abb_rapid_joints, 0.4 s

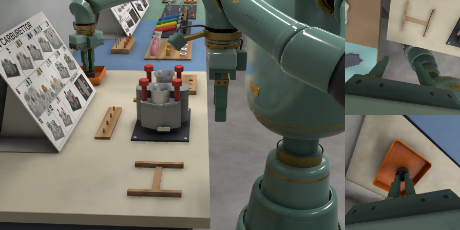R joints 80 46 -94 33 -108 87 -161, 543 -539 47, 0 0 -100, -85 -53 0, 13. L joints 64 60 -56 138 134 -134 105, 325 245 193, 0 0 -100, -28 -96 0, 72. Torso joints 374. Base. Camera 590 1008 529, -20 -89 -40, -98 22 -1
T_ROB_R: MoveAbsJ [79.7,46.0,-93.7,32.9,-108.4,86.9,-160.8], vmax, fine, tool0;
T_ROB_R: g_MoveTo 13.0;
T_ROB_L: MoveAbsJ [64.4,60.5,-55.7,137.8,134.4,-133.6,105.4], vmax, fine, tool0;
T_ROB_L: g_MoveTo 71.8;
Set_torso [373.8];
Set_base [0.0,0.0,0.0];

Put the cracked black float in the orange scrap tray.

T_ROB_R: MoveAbsJ [79.0,45.2,-93.5,31.5,-108.1,86.1,-161.1], vmax, fine, tool0;
T_ROB_R: g_MoveTo 10.4;
T_ROB_L: MoveAbsJ [64.5,60.4,-55.8,137.7,134.4,-133.7,105.4], vmax, fine, tool0;
